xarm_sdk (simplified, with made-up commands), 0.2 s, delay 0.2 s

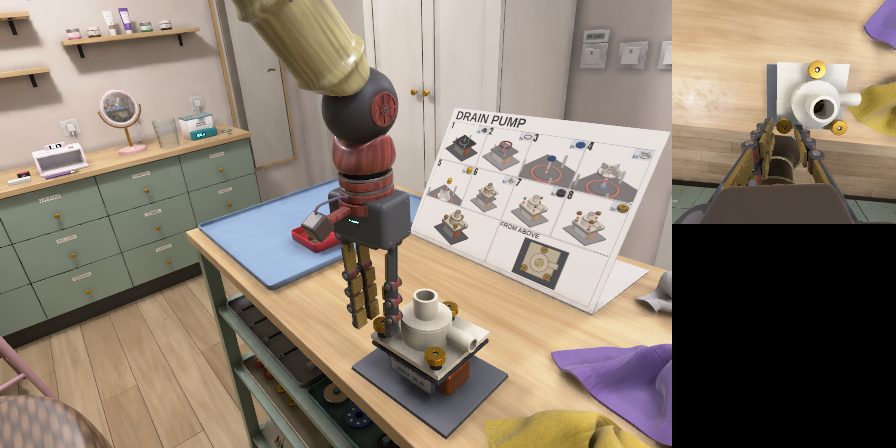R 525 -26 105, 1 0 -100, 9 -100 0, 33. Camera 209 -385 466, 54 73 -42, 77 -63 -11
arm.set_servo_cartesian([525.2, -25.6, 105.4, 179.9, -0.4, 5.4])
arm.set_gripper_position(211)

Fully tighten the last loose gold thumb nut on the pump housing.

arm.set_servo_cartesian([525.5, -25.9, 97.9, 179.9, -0.5, 5.5])
arm.set_gripper_position(63)
